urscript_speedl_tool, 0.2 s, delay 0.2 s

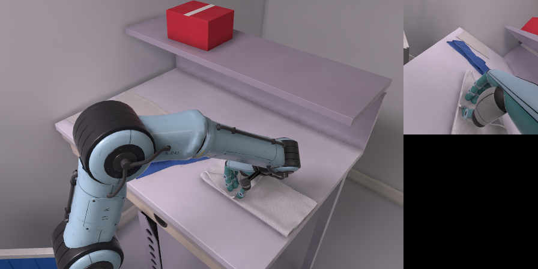R 107 759 703, -3 100 4, -57 -5 82, 19, tips 18 37 148, 25 73 150, 5 74 149, -15 77 144, -33 78 130. Camera 788, 0 61 79, 100 0 0

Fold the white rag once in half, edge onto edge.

speedl(in_tool([0.000, 0.014, 0.000, -0.08, -0.01, 0.00]), a=5)
rq_move(250)
set_thumb([0.000, 0.017, 0.000])
set_index([0.000, -0.025, -0.004])
set_middle([0.000, -0.016, 0.000])
set_ring([0.000, -0.013, 0.000])
set_little([0.000, -0.011, 0.000])
